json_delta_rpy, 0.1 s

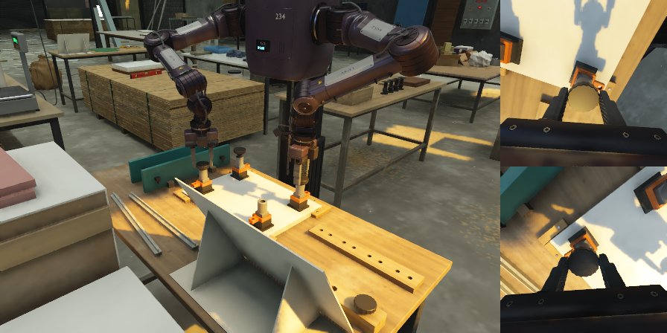R 383 -98 126, 0 0 -100, -78 63 0, 47. L 250 221 125, 0 0 -100, -99 -15 0, 47. Base. Camera 1128 744 625, -70 -58 -42, -65 76 1

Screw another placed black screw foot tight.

{"right": {"rotation": {"roll": 0.0, "pitch": 0.1, "yaw": -11.7}, "grip": 0.37}, "left": {"position": {"x": 0.3, "y": 0.1, "z": -0.3}, "rotation": {"roll": 0.0, "pitch": -0.1, "yaw": -11.6}, "grip": 0.37}}
